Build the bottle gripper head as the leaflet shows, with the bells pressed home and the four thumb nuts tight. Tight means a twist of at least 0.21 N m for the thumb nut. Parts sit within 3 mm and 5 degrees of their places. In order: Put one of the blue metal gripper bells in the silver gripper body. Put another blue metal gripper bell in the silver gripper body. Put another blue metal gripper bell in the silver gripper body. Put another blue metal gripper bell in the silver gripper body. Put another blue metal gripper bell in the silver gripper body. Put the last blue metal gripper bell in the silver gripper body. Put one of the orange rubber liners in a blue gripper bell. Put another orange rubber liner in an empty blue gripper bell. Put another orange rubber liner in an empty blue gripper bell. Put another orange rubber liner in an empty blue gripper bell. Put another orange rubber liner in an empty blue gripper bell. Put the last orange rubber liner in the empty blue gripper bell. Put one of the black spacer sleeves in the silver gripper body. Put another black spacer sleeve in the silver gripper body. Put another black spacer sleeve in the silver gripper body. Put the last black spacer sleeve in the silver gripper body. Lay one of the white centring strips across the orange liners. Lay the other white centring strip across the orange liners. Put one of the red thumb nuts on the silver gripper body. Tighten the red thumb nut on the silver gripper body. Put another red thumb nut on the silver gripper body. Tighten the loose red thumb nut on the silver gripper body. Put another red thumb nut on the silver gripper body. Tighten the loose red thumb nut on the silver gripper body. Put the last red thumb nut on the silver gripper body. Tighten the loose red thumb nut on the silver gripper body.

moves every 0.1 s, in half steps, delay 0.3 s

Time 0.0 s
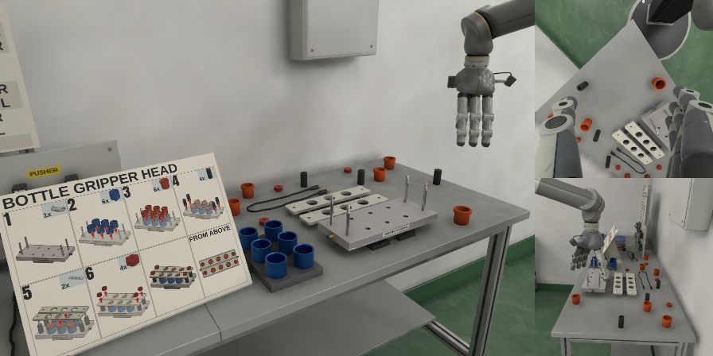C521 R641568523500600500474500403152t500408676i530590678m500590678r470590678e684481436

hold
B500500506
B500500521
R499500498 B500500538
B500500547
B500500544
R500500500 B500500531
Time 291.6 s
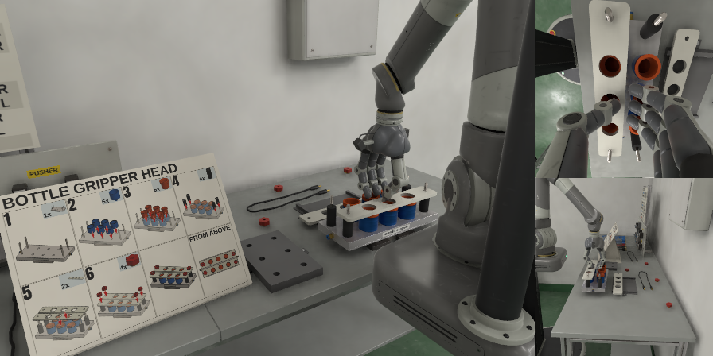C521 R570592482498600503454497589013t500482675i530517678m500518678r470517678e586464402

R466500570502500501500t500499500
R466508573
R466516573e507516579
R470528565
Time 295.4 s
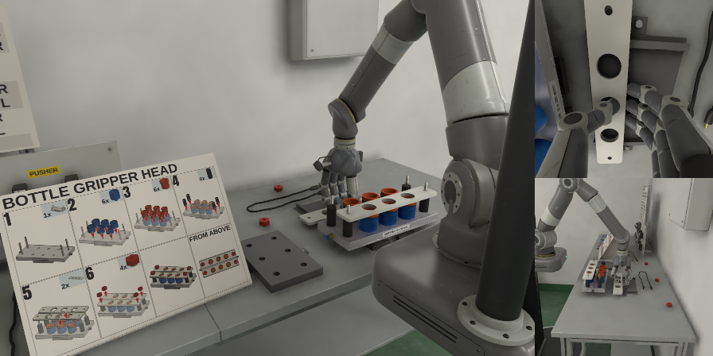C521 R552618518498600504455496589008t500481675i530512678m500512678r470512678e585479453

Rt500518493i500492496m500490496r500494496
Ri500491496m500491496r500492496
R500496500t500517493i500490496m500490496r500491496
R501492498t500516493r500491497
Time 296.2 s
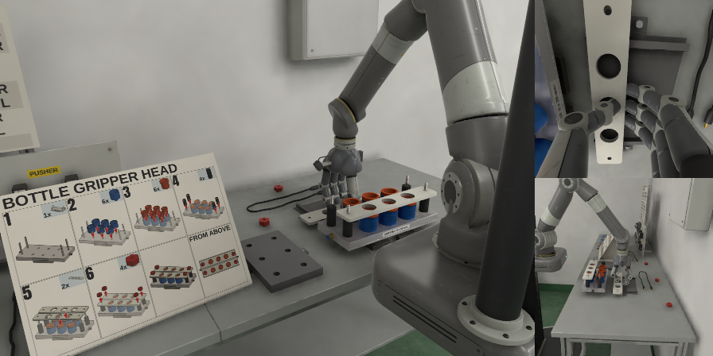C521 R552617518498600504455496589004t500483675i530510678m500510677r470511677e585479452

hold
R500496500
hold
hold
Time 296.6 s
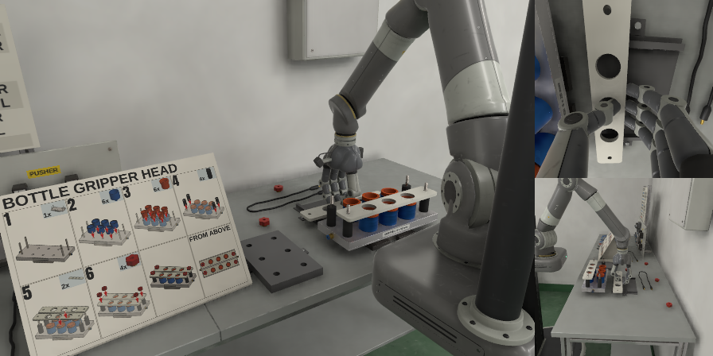C521 R552615518498600504455496589004t500483675i530510678m500510677r470511678e585478451

R500494500
R500488500
R500478497
R500466497
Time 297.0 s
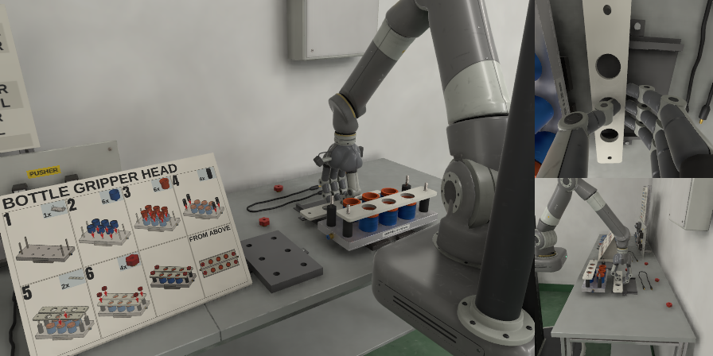C521 R552614518498600504455496589004t500483675i530510678m500510677r470511678e585478450

R501454496
R503444492
R507436488
R509434482
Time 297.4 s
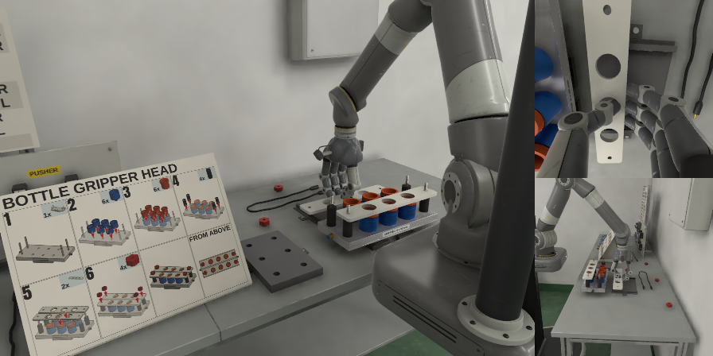C521 R552608518498600504455496589004t500483675i530510678m500510677r470511678e586475446

R512436474
R516442467498500499500i500492497r500491496
R523450454
R528460448
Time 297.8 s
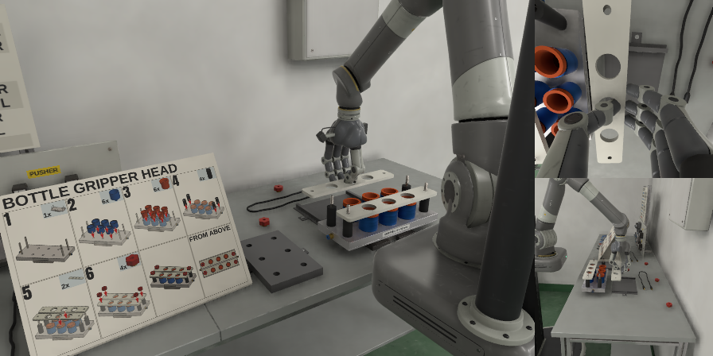C521 R554593514498600504455495589004t500483675i530510678m500510677r470511678e587470434

R529474446
R529490449
R522504462
R515512474
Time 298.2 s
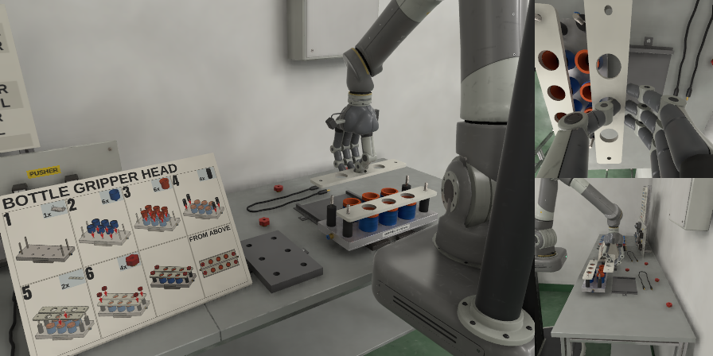C521 R560585503498600504455495589004t500483675i530510678m500510677r470510677e587466419

R508514483
R505514491498500499500
R501512496
R500508497
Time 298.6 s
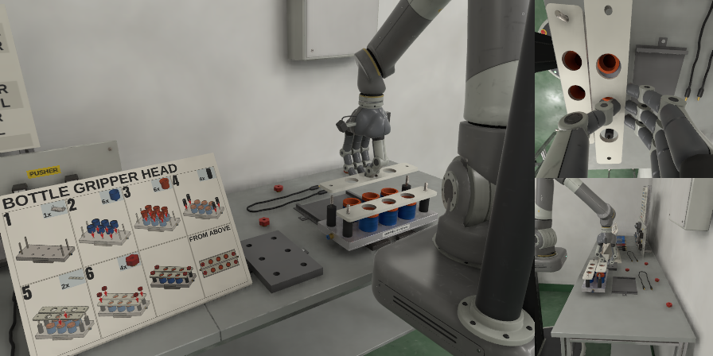C521 R563587496498600504455496589004t500483675i530510678m500510677r470510677e587465413

R501504498
R501504498
hold
hold
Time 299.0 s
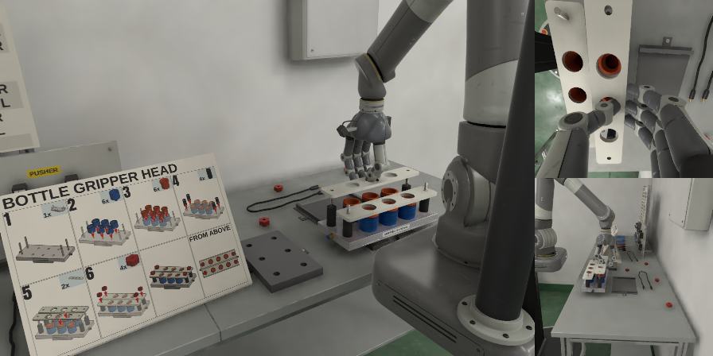C521 R564589495499600503455496589004t500483675i530510678m500510677r470510677e587465414

hold
hold
R498498499499500502500
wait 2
R501500498
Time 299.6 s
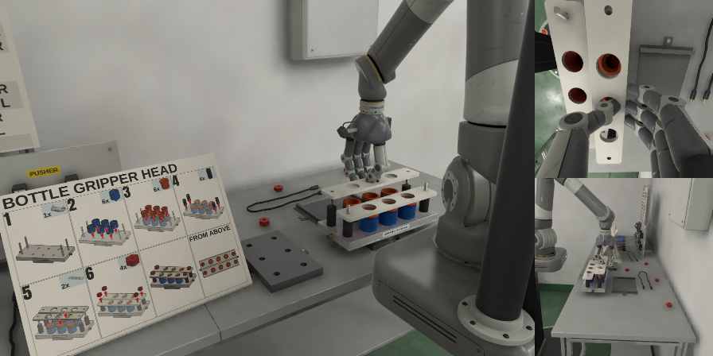C521 R564589495498600503455496589004t500483675i530510678m500510677r470510677e587465414

hold
hold
hold
R500500500500498500500
R500502500
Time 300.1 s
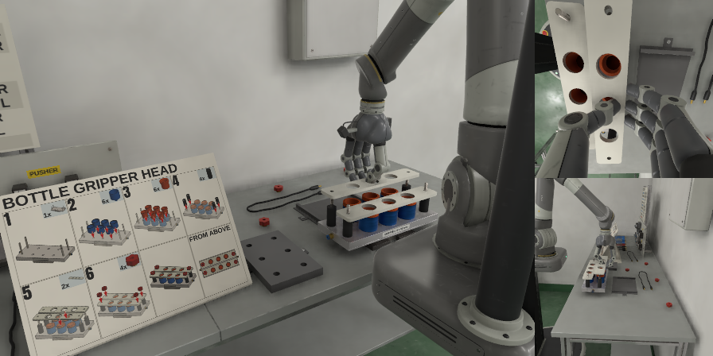C521 R564589495498600503455496589004t500483675i530510678m500510677r470510677e587465414

hold
hold
hold
R501500498
hold
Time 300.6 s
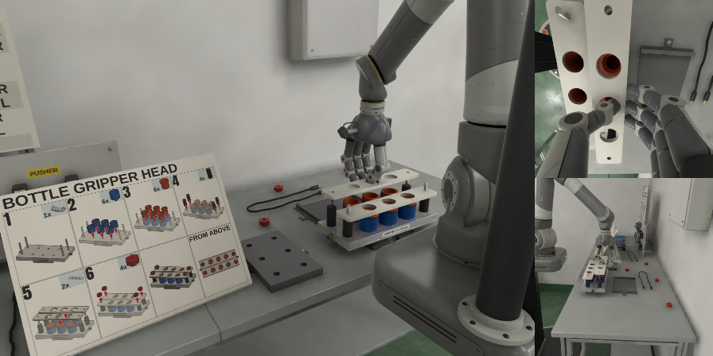C521 R564590495498600503454496589004t500483675i530510678m500510677r470510677e587465414

R501502498
R500504497
R500504497
R500504500
R500504500
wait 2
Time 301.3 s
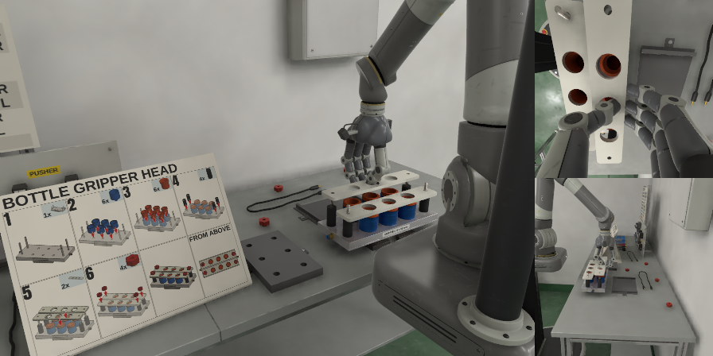C521 R564590495498600503454496589004t500483675i530510678m500510677r470510678e587465415

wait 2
R499500502
hold
R499498502501502498500
R499498502
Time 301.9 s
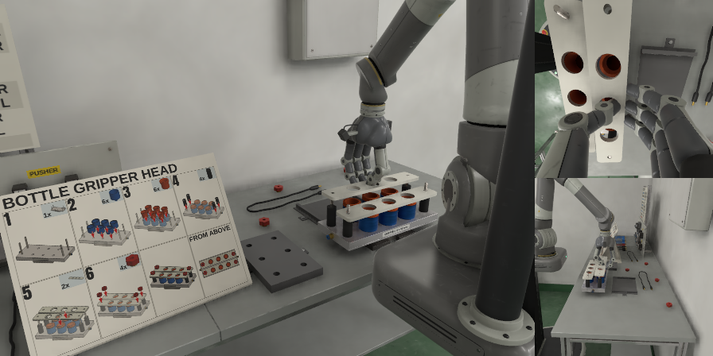C521 R564591495497600503454496589004t500483675i530510678m500510677r470510678e587465415

R499500502
hold
hold
hold
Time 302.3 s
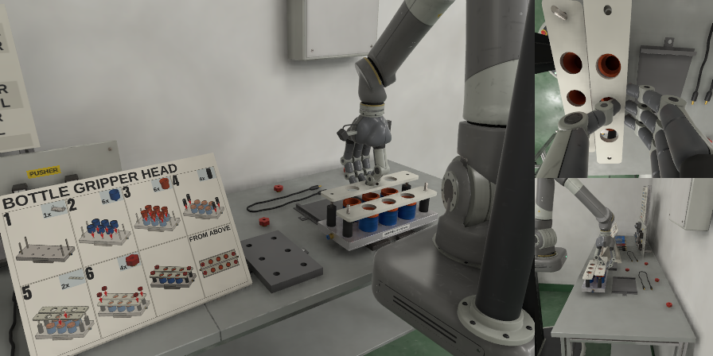C521 R563591495498600503455496589004t500483675i530510678m500510677r470510678e587465415

R500502500
R500506500
R501510498
R503510500
R502510501
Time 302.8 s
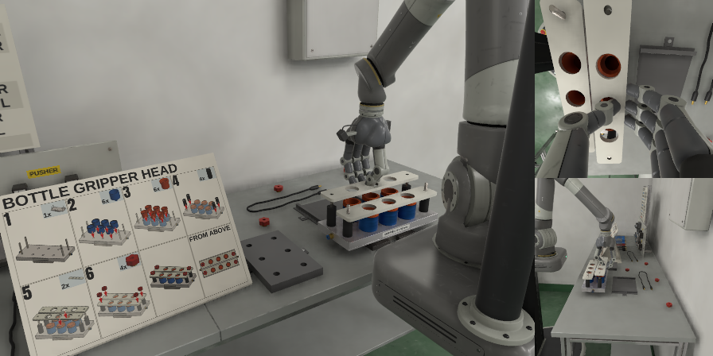C521 R563592495498600503455496589004t500483675i530510678m500510677r470510677e587465416

R502510501
R500512500
R500512497
R500508497
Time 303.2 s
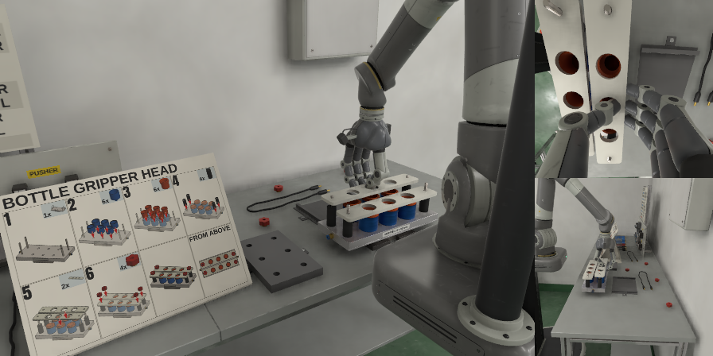C521 R564594495498600503455496589004t500483675i530510678m500510677r470510677e587465417

R500506500
R500504500
R500504500
hold
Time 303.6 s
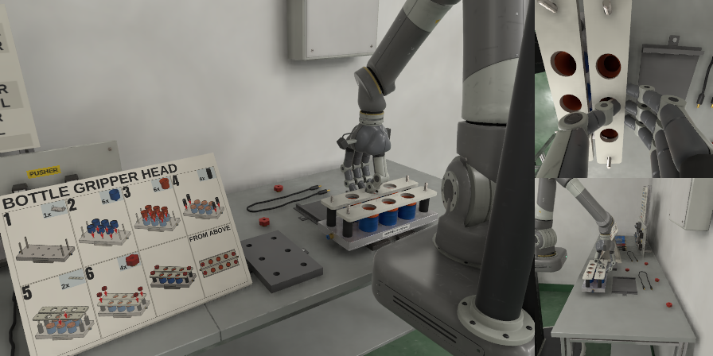C521 R563596495498600503455496589004t500483675i530510678m500510677r470510677e587466419

hold
hold
Rt500508497i500496499m500495498r500495498
Rt500501500i500499500m500499500r500499500
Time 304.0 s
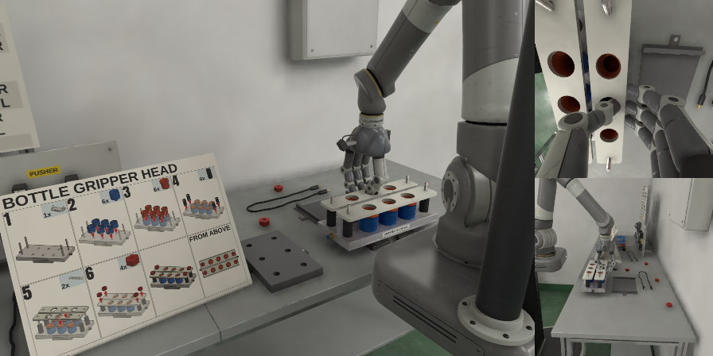C521 R563597495498600503455496589004t500483675i530510678m500510677r470510677e587466419

Rt500499500i500501500m500501500r500502500
Rt500498500i500503500m500503500r500503500
Rt500497499i500503499m500503499r500503499
Rr500502500
Ri500503500m500503500r500503500
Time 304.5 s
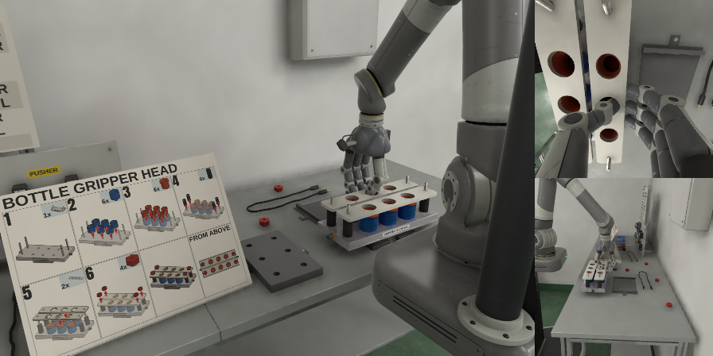C521 R563597495498600503455496589007t500481676i530512678m500512678r470512678e587466419

Rt500500501i500505501m500504501r500504501
Rt500501501m500504501
Rt500501501i500503500r500503500
hold
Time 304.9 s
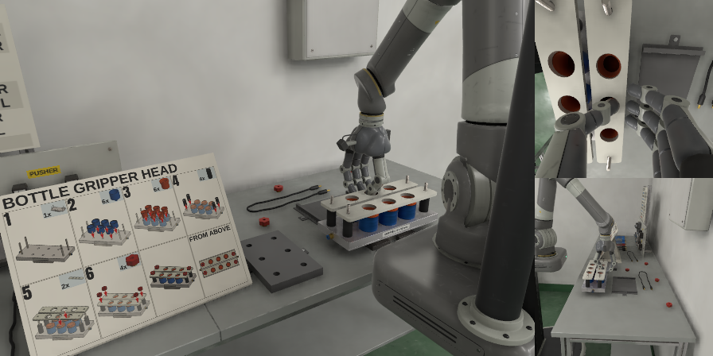C521 R563597495498600503455496589012t500479675i530515678m500515677r470515678e587466419

Rr500501500
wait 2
R501496498t500499500
R500488500
R500480500
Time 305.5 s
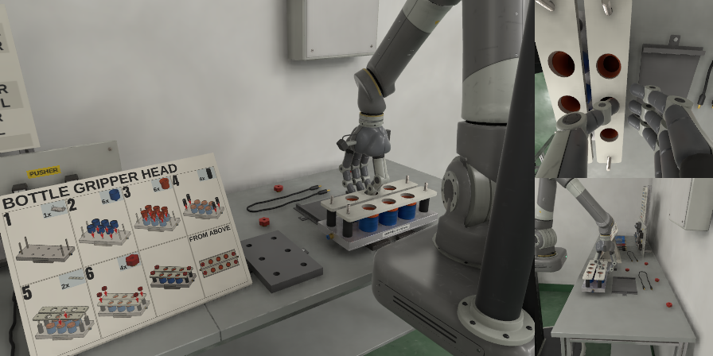C521 R563597495498600503455496589015t500480676i530518678m500518678r470518678e587466419

R494472501
R486464499
R477462497500496500500
R471466498498488499500
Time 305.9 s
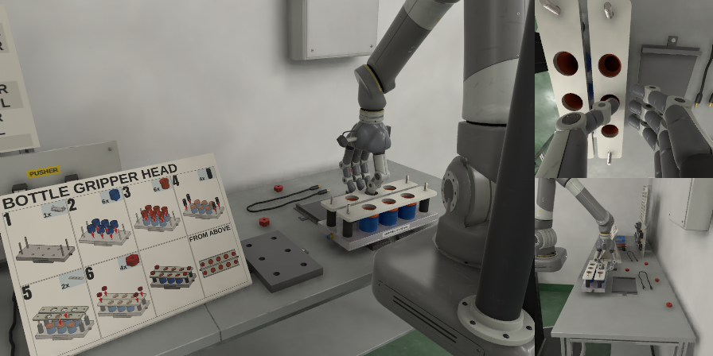C521 R563593495498600503455496589015t500479676i530518678m500518678r470519678e587465416

R467474497498480499500
R465482496498472499500
R465486493497468498500
R465488493497464498500
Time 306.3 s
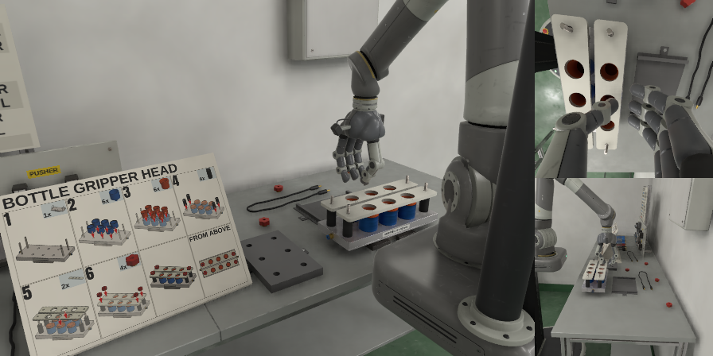C521 R557586494499600503447497585016t500479676i530519678m500518678r470519678e586465413

R465490493498464499500
R465486493498466499500
R471488495497472500500
R480494497497482500500
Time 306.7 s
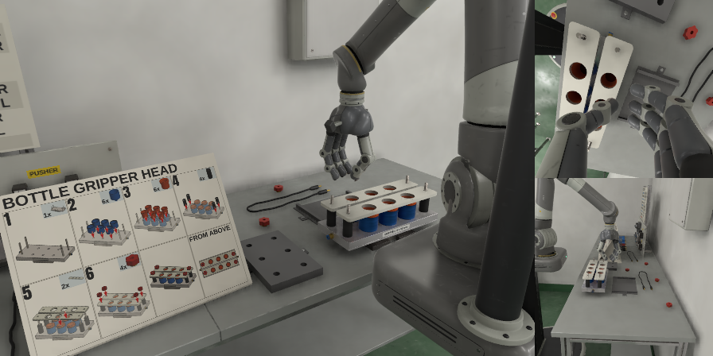C521 R549583493500600501427499568016t500479676i530519678m500518678r470519678e585465413

R488496499498490499500
R496498499
hold
hold
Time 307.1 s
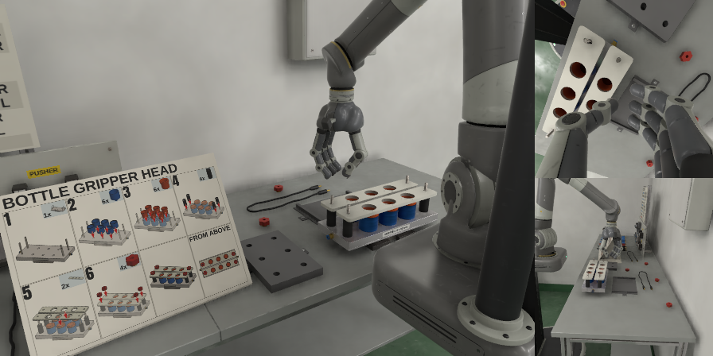C521 R545581492500600500417500556016t500479676i530519678m500518678r470519678e585465415

hold
Rt500497501i500506502m500504501r500506502
Rt500480507i500522505m500521506r500522505
Rt500459507i500571499m500546506r500571499
Rt500441501i500582489m500561500r500582489
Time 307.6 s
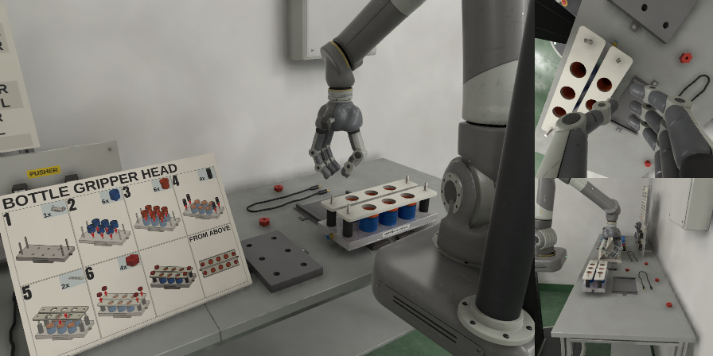C521 R544581492500600500417500556017t500479676i530520678m500519678r470520678e585465415

Rt500448495i500568481m500551494r500568481
hold
Rt500481494i500516490r500516490
Rt500490496i500514489r500514489
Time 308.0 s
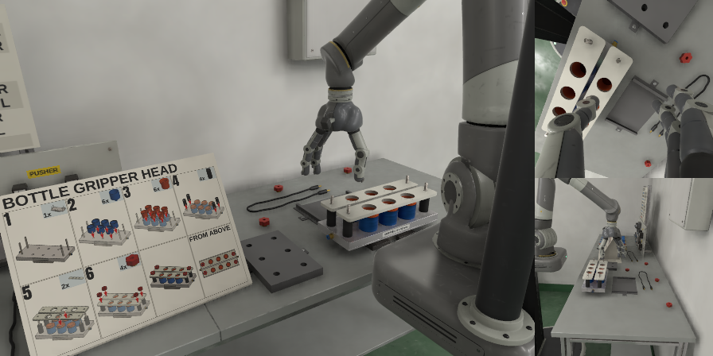C521 R544581492500600500417500556129t500426682i530601673m500579682r470601673e585465415

Rt500495498
R494502501500498500500t500506499m500492500
R486506502500496500500t500511500m500489500
R472510504500490500500t500511499m500489499
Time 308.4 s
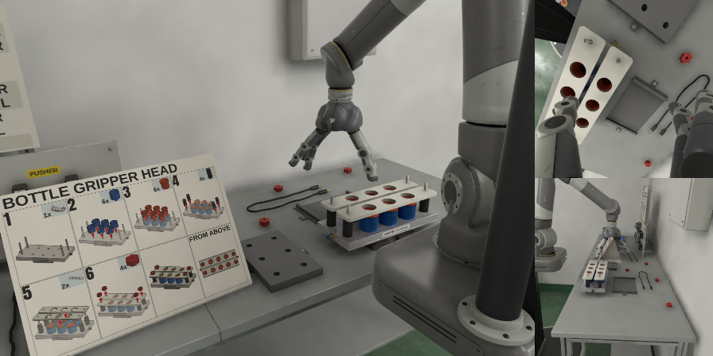C521 R544581492500600500417500556152t500408676i530622659m500590678r470622659e585465415

R454516507500484500500t500509499m500490499
R439524511500478500500t500507499m500489499e494510554
R426532514500472500500t500507500m500488500
R422534516502470501500t500507500m500488500
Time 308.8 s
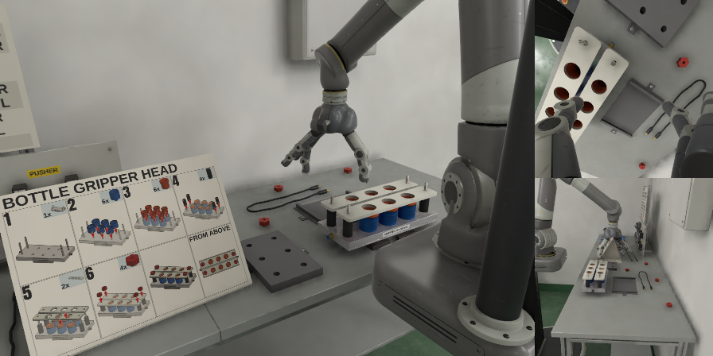C521 R536584493501600500412501547128t500422676i530624657m500574678r470624657e583466419

R416534513502470501500t500507500m500487500
R417534512502470501500t500508500m500488500
R422536513500470503500t500508500m500488500
R432538513500474503500t500509500m500488500
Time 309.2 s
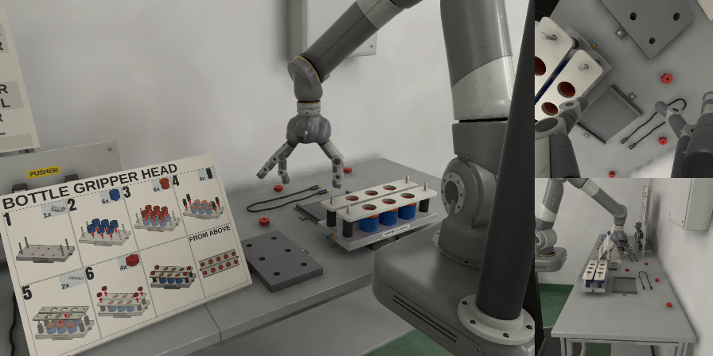C521 R521590496501600500404501529108t500429676i530624657m500561678r470624657e579471435

R443540511502478501500t500509500m500488500
R453542509502480501500t500510500m500488500
R459544507502482501500t500510500m500488500
R465544506502484501500t500510500m500495500
